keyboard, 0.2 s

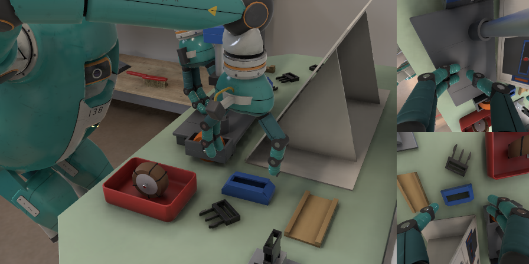R 53 369 548, -1 100 3, -82 -2 58, 91, tips 0 -55 145, 12 54 147, -12 54 147. L 7 387 769, 22 95 -21, 68 -31 -67, 11, tips 0 15 145, 12 -13 147, -12 -13 147. Camera 1257, -3 51 86, 100 5 0

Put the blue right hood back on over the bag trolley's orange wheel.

R> d5 f2 s6 k1 q7 L> z9 middle 0 1 -1
